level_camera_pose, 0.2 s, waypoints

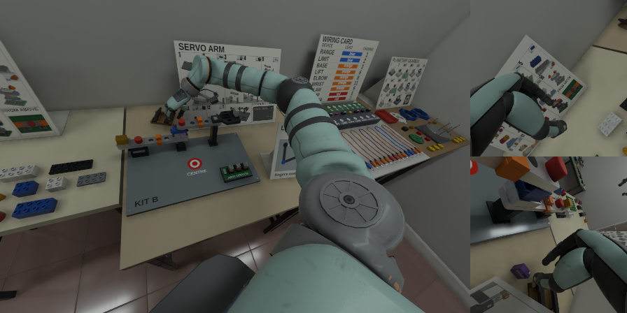R -157 398 472, -22 96 16, -73 -5 -68, 8, tips 13 25 104, 13 53 105, 6 37 63. L -528 206 203, -2 100 2, 24 3 -97, 18, tips 13 -18 104, 13 -61 105, 5 -37 62. Base. Head -44 41. Camera 1261, 13 77 62, 99 -17 0
R461600368478596516427495432008t500500500i500500500m500500500 L368551301498600502524503403018t500500500i500500500m500500500 B500500500 E500500

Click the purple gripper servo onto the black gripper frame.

Rt500499500m500500499 L368551301498600503525503403017i500501500m500500499
